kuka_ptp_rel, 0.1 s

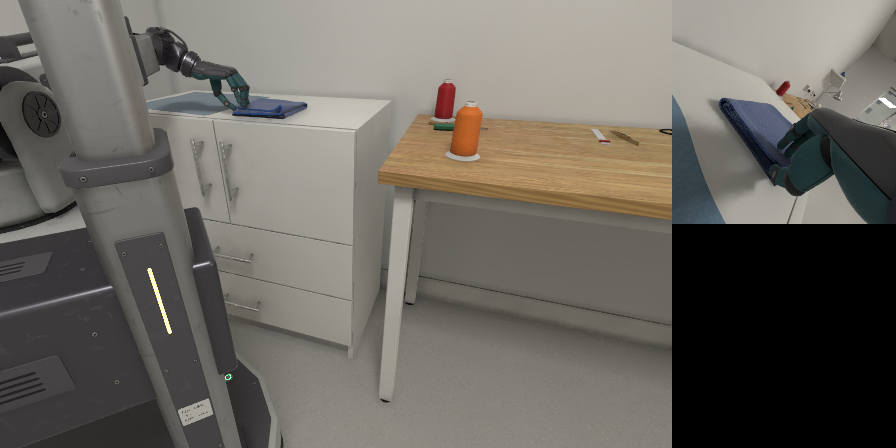R joints 26 96 67 -58 -88 82, 486 -413 830, -14 -34 -93, -33 -87 37, 22, tips 15 30 122, 21 69 123, 4 65 123, -12 63 119, -27 62 108. Torso joints 422. Camera -556 -218 1013, 79 -37 -49, -43 -90 -1

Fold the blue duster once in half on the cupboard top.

PTP_REL {A1 0.19, A2 -0.03, A3 0.2, A4 0.02, A5 0.17, A6 -0.08}
GRIP(16.1)
SET_thumb({thumb_x 0.0, thumb_y 1.3, thumb_z 0.0})
SET_index({index_x 0.0, index_y -1.3, index_z 0.0})
SET_middle({middle_x 0.0, middle_y -1.2, middle_z 0.0})
SET_ring({ring_x 0.0, ring_y -1.5, ring_z 0.0})
